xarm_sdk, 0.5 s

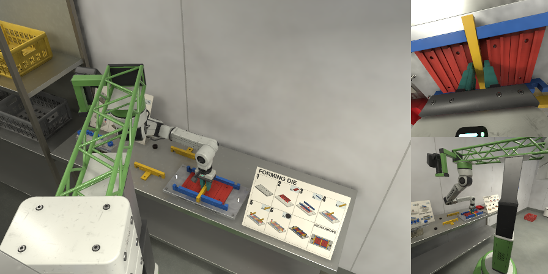R 420 -300 46, 0 -1 -100, 45 89 -1, 23. Base. Camera -844 -316 1475, 76 1 -65, 0 -100 -1
arm.set_servo_cartesian([420.4, -299.9, 46.5, -179.6, 0.4, 153.1])
arm.set_gripper_position(206)
base.move(0.0, 0.0, 0.0)

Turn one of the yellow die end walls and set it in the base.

arm.set_servo_cartesian([419.8, -299.7, 58.9, -179.6, 0.4, 153.1])
